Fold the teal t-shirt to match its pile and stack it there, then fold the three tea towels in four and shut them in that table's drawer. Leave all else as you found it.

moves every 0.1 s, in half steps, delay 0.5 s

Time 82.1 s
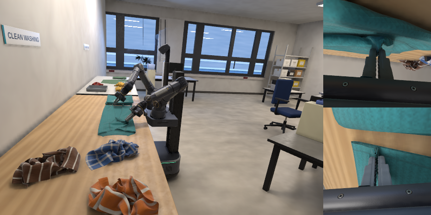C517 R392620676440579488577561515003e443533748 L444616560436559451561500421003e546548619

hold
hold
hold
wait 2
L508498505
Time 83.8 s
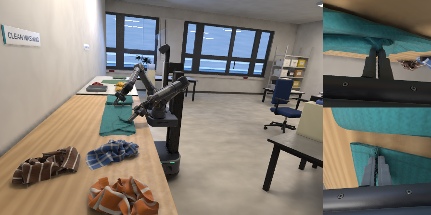C517 R392620677440579488577562515003e443532749 L449616562436559451561500421003e550547623

R496488500500500500523 L506492506500500500526
R508478502 L516480511
R522464505 L528466518500500500504
R536456508500500500500 L527454528505496497500
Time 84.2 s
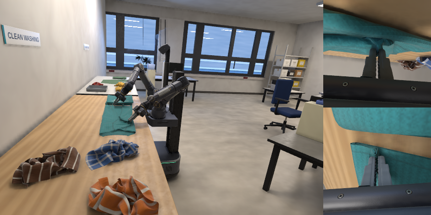C517 R392620677440579488577561515003e443532749 L449616562436559451561500421003e550547623

R541460509502500496500 L515452535509492492500
R543468511502500492500 L501452539515486486500
R543472511501500490503 L494456539518482484500
R539478513501500490500 L488458541520482483504
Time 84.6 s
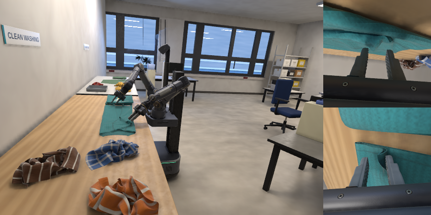C517 R392617677440579488577561515028e444532750 L452613563436559451561500421030e552547625

R540478510502500489504 L483460544521482482500
R536480512502500489500 L476464548521482482500
R535482511502500489500 L470466553521480482500
R530488514502500489500 L465470553520482483500e431462499
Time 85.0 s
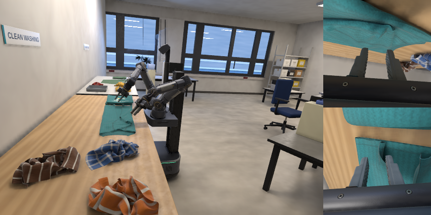C517 R400609679443581489580558516028e448529754 L454604570444567451567502425030e556546631

R529490515502500489500 L456474554520482483500e420462501
R526494514501500490504 L447480558521482482500
R523496514501500490500 L442484558520482483500
R516496511502500492497 L449490547515486486500
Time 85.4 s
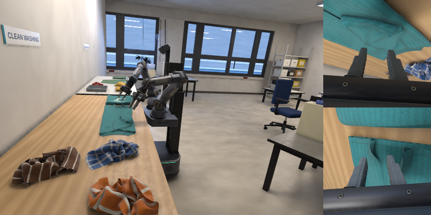C517 R408605681449585489584552517032e451527758 L450596579460581456576503435034e547539633

R510498508501500494500 L461496532511490491500
R505498504 L482500516
hold
hold
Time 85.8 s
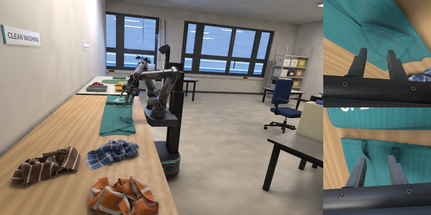C517 R413603683455589491587546517036e452526761 L440592590476591465585501447034e531530634

L501498502500500500500
hold
hold
hold
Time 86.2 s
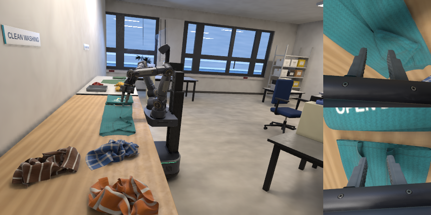C517 R415603684459591491589542518033e452526763 L433591596484594470588500452034e516525638

R507498503497508499500 L488498515500504500500
R509498504494514499500 L471498528500510500500
R514500503491522496500 L457500544500514500500
R517500501488526496505 L447502555500518500504
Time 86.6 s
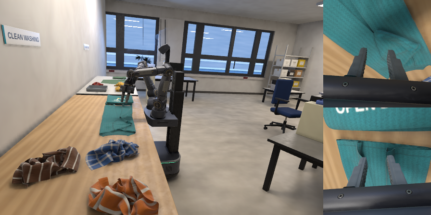C517 R415603684459591491589542518033e452526763 L433591596484594470588500452034e516525638

R519500500488530496500 L443502560500520500500
R519500500488530496500 L443500563500520500500
R519502500488530496497 L446500561499520503500
R519502500488530496500 L448502559501520502500
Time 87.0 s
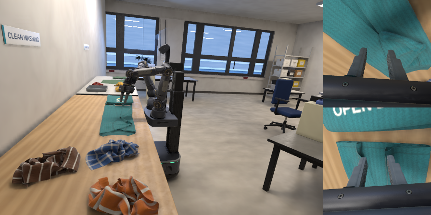C517 R417603684459591492591542508033e453525762 L428591601482594471585500447034e512524640

R519502500488530496500 L449504558500520500500
R516502499488530496500 L449508558500520500500
R516502499487530494500 L452508559500520500500
R516502499487530494500 L456506557500520500500
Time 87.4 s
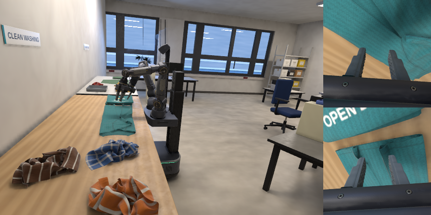C517 R420604684460591493591539488038e455525762 L417592611479594473578499437038e506523642

R516502499486530497500 L457506558501520502500
R515504498488528496505 L460508556501518502500
R513504499488528496500 L462508555501518502500
R512504497488530496503 L461510558500520500500
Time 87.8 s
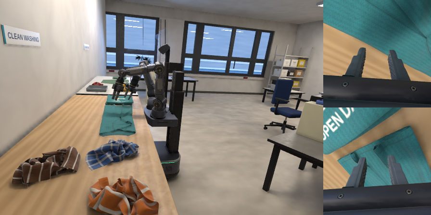C517 R423604684461592493587534465036e456524761 L406594623475594477568500427038e498522646

R512504497488530496500 L466512558500518500500
R511506495488530496500 L466512562498518501500
R511506495489530498500 L468514565501516502500e469504529
R513504494489530498500 L467518571500516500500
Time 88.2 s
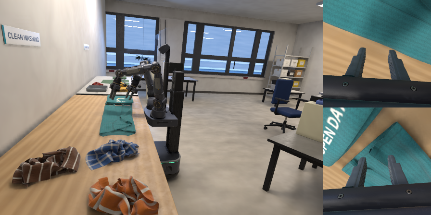C517 R426605683463593493579527444036e458524760 L397595635472594481557500418038e490522650

R511506495488532496500 L468520568500516500500
R508508495488530496500 L469522567500518500500
R510512494490530495500 L472524563501518502500
R510512494490530495500 L475528561501516502505
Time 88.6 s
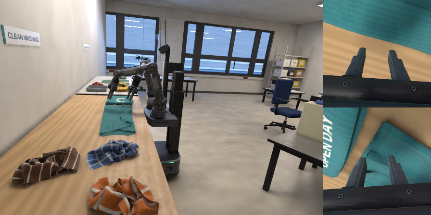C517 R428607682464593493563519425036e459523758 L388599649470594485545500411038e482523656

R508514495489530498500 L479532549500516500500
R507518496489530498504 L483536540500516500500
R505526497491526496500 L491542523500514500500
R503532501491522496500 L497548514501512502505
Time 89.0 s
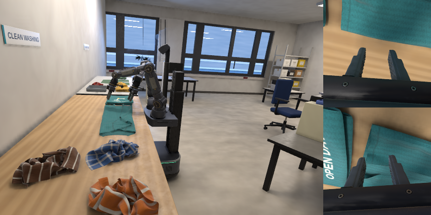C517 R430608681465593493548511413039e460523757 L382603661469594488535500406038e476524660

R504538502494514499500 L499550506501508502497
R502538503497506499497 L501540502
R501530502500500500500 L501528502
R501520502 L503518501
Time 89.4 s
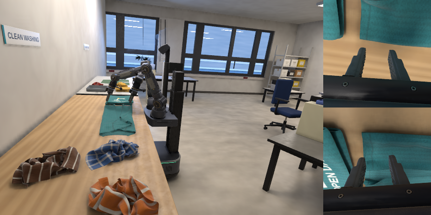C517 R431612680466594493528503404039e461524754 L378610670467594492524500403042e470527664

R503516501 L502514499
R503518501 L502516499
R503516501e490506492 L503516501
R503510501 L503510501
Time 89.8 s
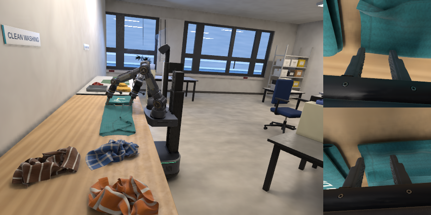C517 R431620680467594493519500402043e460524751 L377619671467594494520500402040e467529664

R501506502
hold
L503502501499500498497
L503502501499500498496
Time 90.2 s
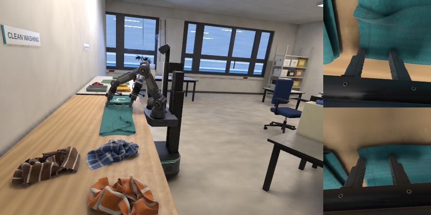C517 R432623680467594493520500402040e460525749 L377623671467594494520500402040e465529665

L503502501500500500509
L503502501500500500490
L503502501499500498503
hold
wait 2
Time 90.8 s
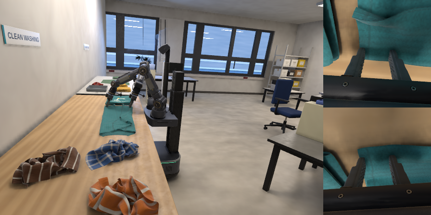C517 R432624680466594493520500402040e459525748 L377624671466594494520500402037e465530665

hold
hold
hold
R502506499500500500495 L502502499500500500496
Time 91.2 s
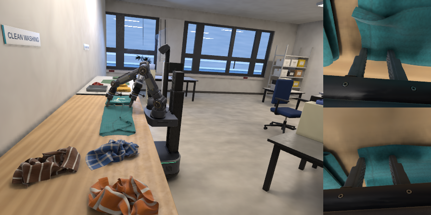C517 R432624680466594493520500402040e459525748 L377624671467594493520500402031e464530665

R502506496500500500490 L502502496500500500490
R503506493 L503502493
R502506492499500498490 L503502493500500500490
R501506494499500498494 L503502493
R501506494500500500491 L501502494500500500494
R501506494 L503502493
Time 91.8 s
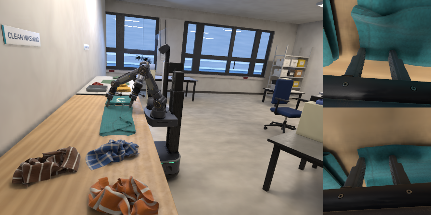C517 R432624680466594494520500402040e459525748 L377624671467594493520500402040e464530665

R501506494500500500495 L503502493497500499495
R503506493 L503504493
R503504493500500500495 L503502493500500500495
R503504493 L504502491
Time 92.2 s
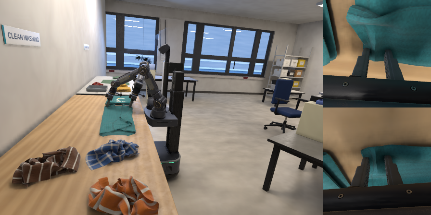C517 R432624678467594493520500402020e459526747 L378624670466594494520501402020e465530664

R503504493500500500497 L504502491500500500497
R504504495 L503502493
R504504495 L503502493499500498503
hold
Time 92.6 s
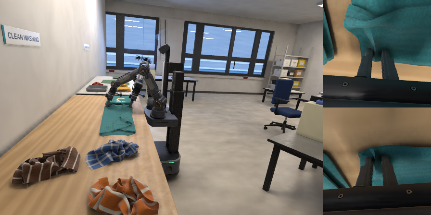C517 R432624677466594493520500402011e459526746 L378624669466594493520500402010e465530664

hold
hold
R503504501499500498495 L502502499500500500495
hold
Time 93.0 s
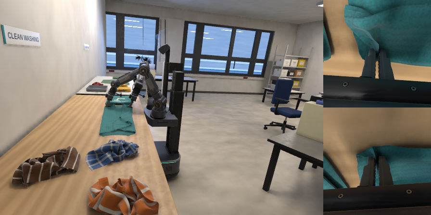C517 R432624676466594493519500402006e459526745 L378624667466594494519500402005e465529663

hold
hold
hold
hold
hold
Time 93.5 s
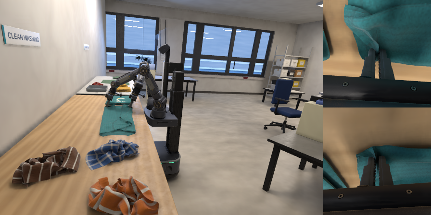C517 R432624676466594493519500402006e459526745 L378624667466594494519500402006e465529663

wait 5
R501492502 L502490499
R502478503 L503476501
R502460506 L500458504
R501450509 L500450507
R499446513 L499446510
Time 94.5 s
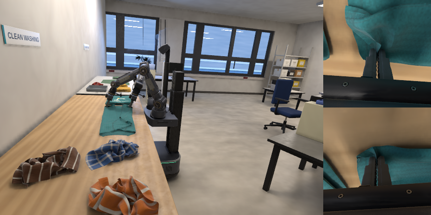C517 R432624675467594493519499402002e459526745 L378624667466594494519500402003e465529663

R498448515 L500448514
R496448519 L497448521
R493452523 L496450524
R494462520 L498460523
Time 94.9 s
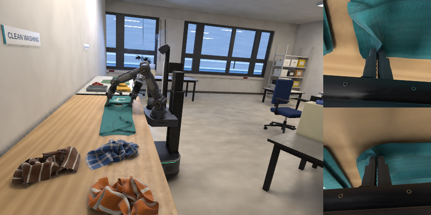C517 R432618676467594493519500402002e459526748 L378618667467594494519500402002e467529662

R499476513 L499474517
R502488506
L499496503
hold
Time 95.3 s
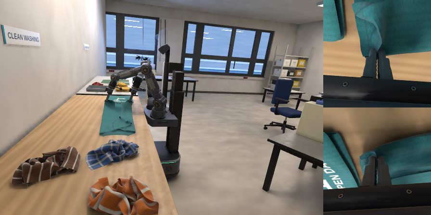C517 R431607679467594493519499402002e461523754 L377607670467594493519500402002e470527662

hold
hold
hold
L503500501
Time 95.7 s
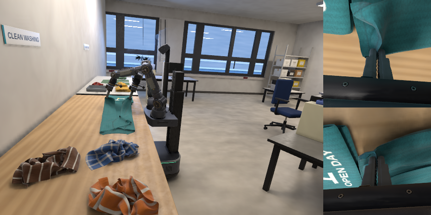C517 R431603682467594493519500402002e462523759 L377603673467594493519500402002e471527663

R502500499
hold
hold
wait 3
R503486512 L498484508
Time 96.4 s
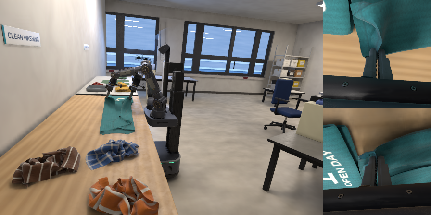C517 R431603682467594493519500402002e462523759 L377603673467594493519500402002e471527663

R504470521 L495468518
R505452535 L489452531499500503500
R505442542 L485444536
R504442547 L484442541498500504500
R500446548 L486448545
R497456552 L487456546500500504500
R496462553503500501500 L486464549
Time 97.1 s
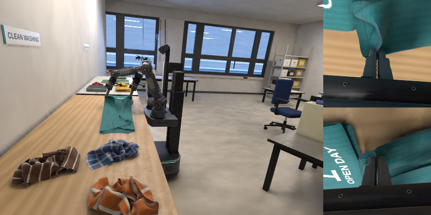C517 R431599684467594493519499402002e463522761 L376599675467594493519500402002e471527664

R495468555504500500500 L488470555503500505500
R493472559506500498500 L487472558506500506500
R494474568506500498500 L486472564509500506500
R493478571507500500500 L484474565509500506500
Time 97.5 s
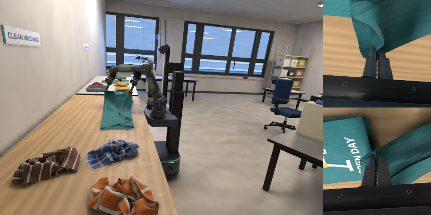C517 R431587695467594493520499402002e468521775 L372587685464593493520500402002e469527669

R492480574507500500500 L486478571509500506500
R491484572507500500500 L485482573509500506500
R489488571506502498500 L486486575509500506500
R488492567506502498500 L488490570509500506500
